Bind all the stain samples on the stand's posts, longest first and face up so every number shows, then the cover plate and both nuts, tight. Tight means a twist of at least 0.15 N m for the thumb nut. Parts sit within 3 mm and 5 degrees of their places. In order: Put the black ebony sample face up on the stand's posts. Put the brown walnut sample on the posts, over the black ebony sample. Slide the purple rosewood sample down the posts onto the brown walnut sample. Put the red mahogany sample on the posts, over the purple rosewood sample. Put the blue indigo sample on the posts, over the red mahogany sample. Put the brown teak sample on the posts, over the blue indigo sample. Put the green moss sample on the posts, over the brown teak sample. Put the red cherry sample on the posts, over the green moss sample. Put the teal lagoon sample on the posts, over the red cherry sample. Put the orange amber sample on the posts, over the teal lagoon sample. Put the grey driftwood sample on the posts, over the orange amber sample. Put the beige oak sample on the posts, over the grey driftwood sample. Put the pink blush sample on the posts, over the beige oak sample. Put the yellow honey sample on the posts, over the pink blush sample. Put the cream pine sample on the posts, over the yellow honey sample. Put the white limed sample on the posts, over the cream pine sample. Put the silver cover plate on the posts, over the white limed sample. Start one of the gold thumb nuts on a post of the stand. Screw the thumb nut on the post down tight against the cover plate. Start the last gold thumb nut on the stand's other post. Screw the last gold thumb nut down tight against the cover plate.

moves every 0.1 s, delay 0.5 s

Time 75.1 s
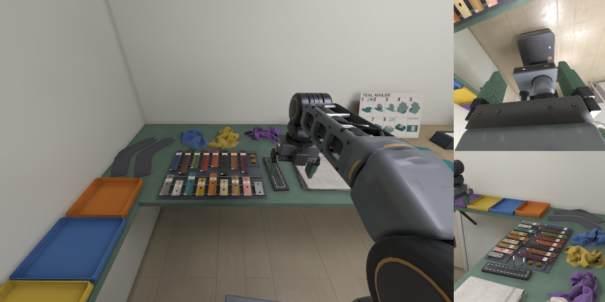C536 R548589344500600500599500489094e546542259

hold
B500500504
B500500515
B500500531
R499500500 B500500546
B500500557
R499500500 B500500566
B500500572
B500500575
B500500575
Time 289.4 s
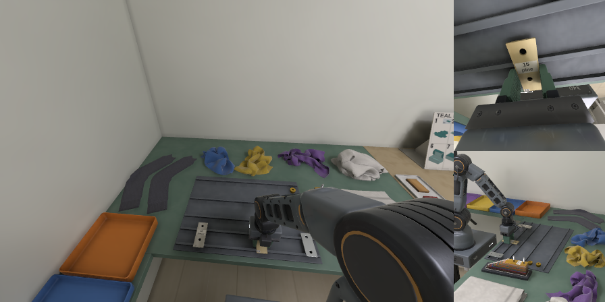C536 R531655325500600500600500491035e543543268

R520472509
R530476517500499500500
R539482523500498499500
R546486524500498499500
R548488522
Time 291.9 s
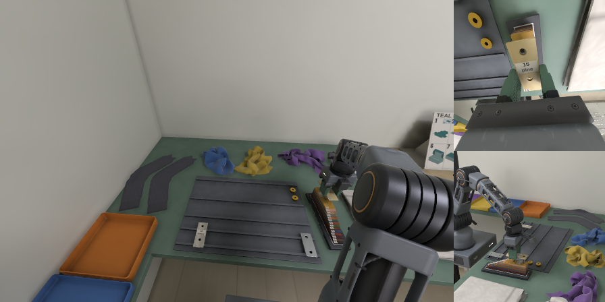C536 R599632360500600500600500498035e563552290

R499500499
R499501499
R499502499
R500504500
R500505500
R500505500
R500505500
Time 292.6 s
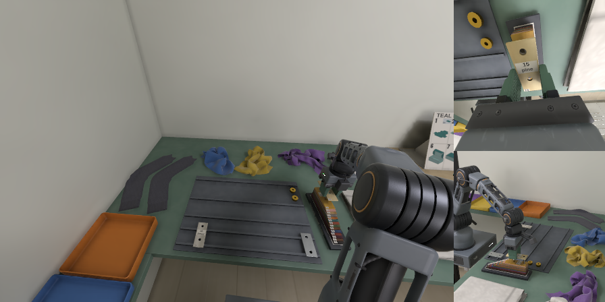C536 R599632360500600500600500498035e563552290

R500506500
R500506500
R499505500
R499504500
R500503500
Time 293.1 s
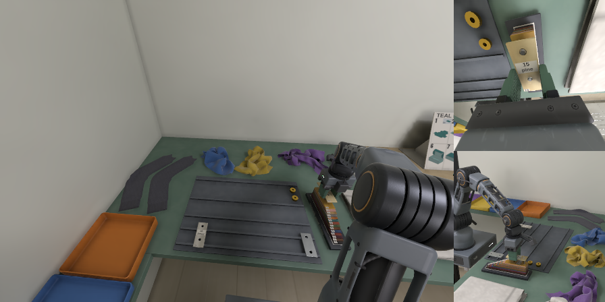C536 R599634360500600500600500498035e563552290

hold
hold
hold
R500501500
hold
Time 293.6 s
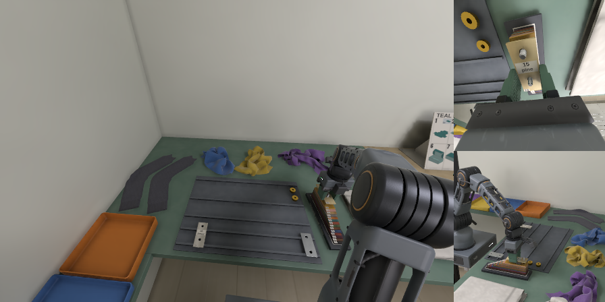C536 R599637360500600500600500498035e564553291

R500501500
R500501499
hold
R501501500
hold
R500501501
hold
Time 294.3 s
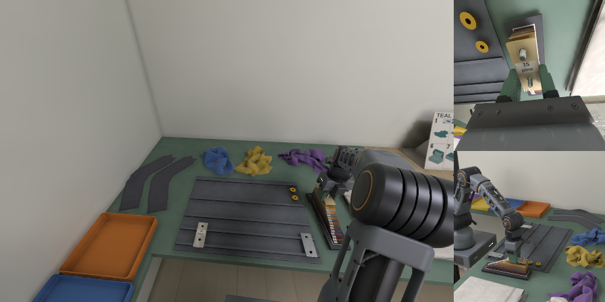C536 R599638360500600500600500498035e564553291

R499500501
hold
R500501500
R499501499
hold
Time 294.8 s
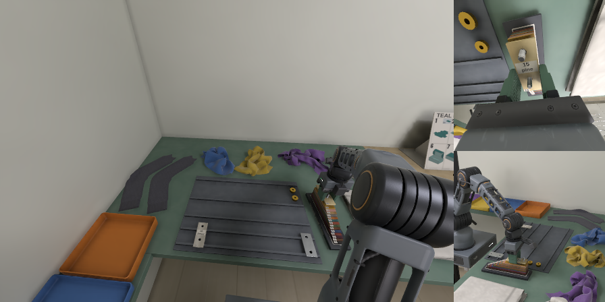C536 R599638360500600500600500498035e564553291

R500500499
R500500499
hold
R500501500
hold
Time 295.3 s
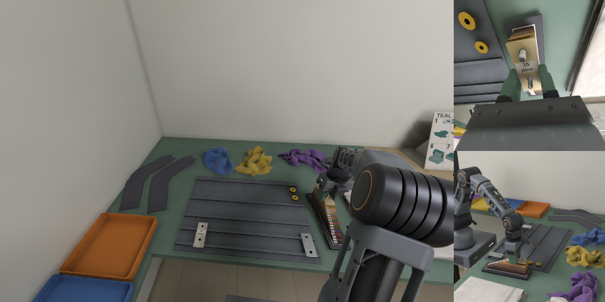C536 R599638360500600500600500498035e564553291

hold
hold
R500501500
R501502500
R500503500
R500503501
R500502501
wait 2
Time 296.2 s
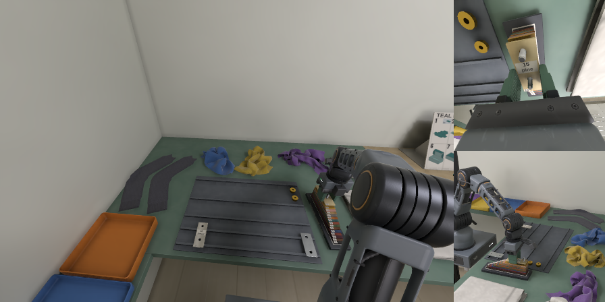C536 R599639360500600500600500498035e564553291

R500500500500500500515
R500500500500500500509
hold
hold
hold
hold
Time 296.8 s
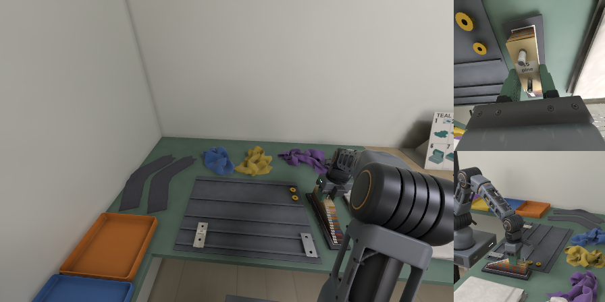C536 R599640360500600500600500498035e564553292

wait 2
R500494500
R500487500
R499478500
R495474499
R481479496
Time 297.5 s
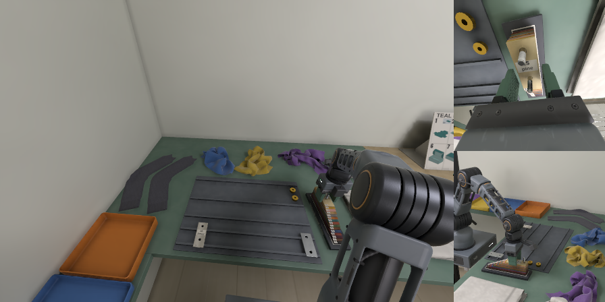C536 R599640360500600500600500498044e564553292

R465488492
R455497489
R451501487
R450503487
R450504487
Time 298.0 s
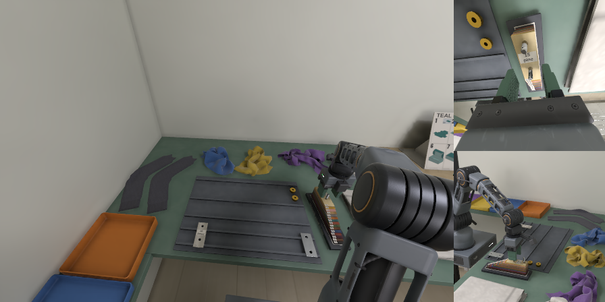C536 R598632360500600500600500498044e562552289

R451506488500501501500
R450507488
R450508487499501501500
R450507487499501500500
R449506487500502500500
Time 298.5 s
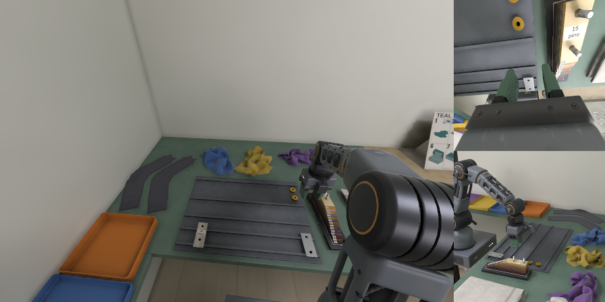C536 R576629354501600500600499498044e553546280

R448505487
R448504486500501501500
R448505485
R449507484500501501500
R449509485
